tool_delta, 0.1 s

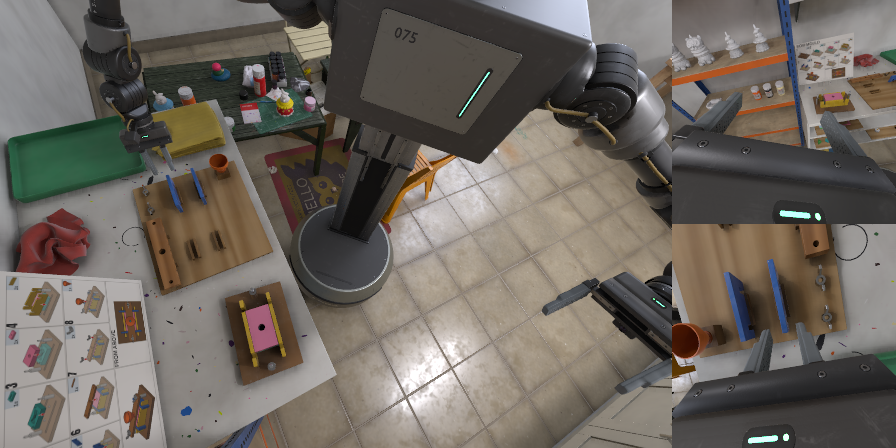R -392 775 521, 19 91 -37, -89 0 -45, 34. L 421 410 34, -87 28 -40, -28 39 88, 110. Camera 862, 13 89 43, 99 -14 0

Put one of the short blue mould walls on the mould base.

R498500508500500499496 L500500500
